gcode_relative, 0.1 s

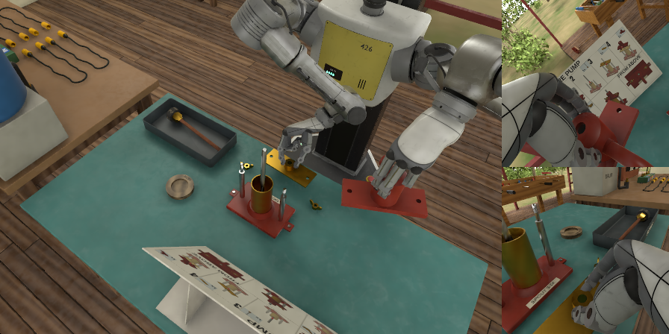R 483 18 70, 58 19 -79, 31 -95 0, 10, tips 16 33 134, 16 70 135, 7 48 69, -11 45 61. L 613 288 356, 0 -1 -100, -98 17 0, 43, tips 14 -21 134, 25 -80 136, 6 -80 136, -11 -47 60. Base. Camera 1078 298 878, -50 -36 -79, -59 81 1

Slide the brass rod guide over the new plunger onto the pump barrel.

T1 G91 G1 X-0.4 Y-0.1 Z23.6 A0.0 B0.0 C0.0 S0.0
T2 G91 G1 X0.0 Y0.0 Z0.0 A0.0 B0.0 C0.0 S28.0
